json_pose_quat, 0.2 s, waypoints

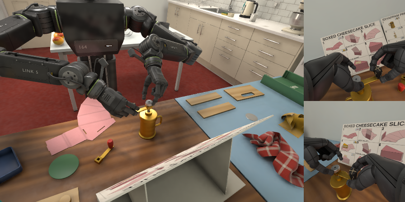R 523 71 957, -23 67 -71, 94 33 0, 23, tips 13 22 105, 20 57 105, 6 57 105, -8 34 56, -18 33 51. L 516 131 973, 28 -38 -88, -93 -32 -16, 25, tips 13 -13 104, 13 -65 105, 5 -37 62, -8 -34 55, -18 -33 47. Base. Camera 957 -39 1316, -74 30 -59, 33 94 7
{"right": {"position": [0.523, 0.071, 0.957], "rotation": [0.312, -0.535, -0.754, -0.221], "gripper": 0.023, "thumb": [0.013, 0.022, 0.105], "index": [0.020, 0.057, 0.105], "middle": [0.006, 0.057, 0.105], "ring": [-0.008, 0.034, 0.056], "little": [-0.018, 0.033, 0.051]}, "left": {"position": [0.516, 0.131, 0.973], "rotation": [0.072, 0.778, -0.578, 0.235], "gripper": 0.025, "thumb": [0.013, -0.013, 0.104], "index": [0.013, -0.065, 0.105], "middle": [0.005, -0.037, 0.062], "ring": [-0.008, -0.034, 0.055], "little": [-0.018, -0.033, 0.047]}, "base": [0.000, 0.000, 0.000]}

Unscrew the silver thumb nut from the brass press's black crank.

{"right": {"position": [0.522, 0.071, 0.958], "gripper": 0.022, "index": [0.020, 0.057, 0.106], "middle": [0.006, 0.056, 0.105], "ring": [-0.009, 0.034, 0.056], "little": [-0.018, 0.034, 0.050]}, "left": {"position": [0.515, 0.133, 0.987], "rotation": [0.010, 0.691, -0.721, 0.036], "middle": [0.005, -0.037, 0.061], "little": [-0.018, -0.033, 0.048]}, "base": [0.000, 0.001, 0.000]}
